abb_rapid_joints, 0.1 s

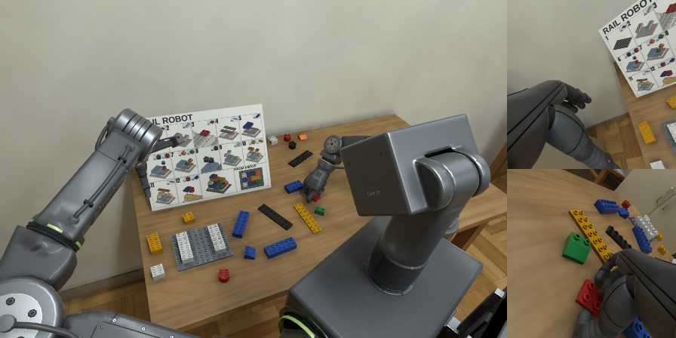R joints 88 72 -112 84 132 -67 -101, 436 -373 -2, 0 0 -100, -10 100 0, 28, tips 13 11 90, 13 67 91, 5 37 62, -8 34 56, -18 33 50. L joints 121 47 -97 104 84 -81 58, 540 176 316, 0 0 -100, -100 0 0, 81, tips 13 10 103, 18 -89 104, 3 -90 105, -11 -90 102, -24 -88 86. Torso joints 631. Base. Camera 0 328 789, 56 -52 -64, -65 -76 4
T_ROB_R: MoveAbsJ [87.8,72.1,-112.5,84.3,132.3,-66.8,-100.9], vmax, fine, tool0;
T_ROB_R: g_MoveTo 27.7;
T_ROB_R: Set_thumb [12.7,11.3,90.3];
T_ROB_R: Set_index [13.1,66.6,90.8];
T_ROB_R: Set_middle [5.3,36.6,62.1];
T_ROB_R: Set_ring [-8.3,33.8,55.6];
T_ROB_R: Set_little [-18.2,33.0,50.4];
T_ROB_L: MoveAbsJ [121.4,47.2,-96.7,104.2,83.5,-80.5,57.7], vmax, fine, tool0;
T_ROB_L: g_MoveTo 80.6;
T_ROB_L: Set_thumb [12.6,10.3,103.3];
T_ROB_L: Set_index [17.7,-89.0,104.3];
T_ROB_L: Set_middle [3.3,-89.5,105.2];
T_ROB_L: Set_ring [-10.6,-90.1,102.1];
T_ROB_L: Set_little [-23.6,-87.9,85.7];
Set_torso [631.4];
Set_base [0.0,0.0,0.0];

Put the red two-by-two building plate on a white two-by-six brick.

T_ROB_R: MoveAbsJ [87.5,71.9,-112.5,84.0,132.4,-66.8,-101.3], vmax, fine, tool0;
T_ROB_R: g_MoveTo 12.0;
T_ROB_R: Set_thumb [13.7,22.5,90.4];
T_ROB_R: Set_index [14.2,55.4,91.8];
T_ROB_R: Set_middle [5.3,36.7,62.1];
T_ROB_R: Set_ring [-8.3,33.8,56.3];
T_ROB_R: Set_little [-18.1,33.1,50.4];
T_ROB_L: MoveAbsJ [121.4,47.1,-96.7,104.1,83.6,-80.5,57.7], vmax, fine, tool0;
Set_base [0.0,0.1,0.0];
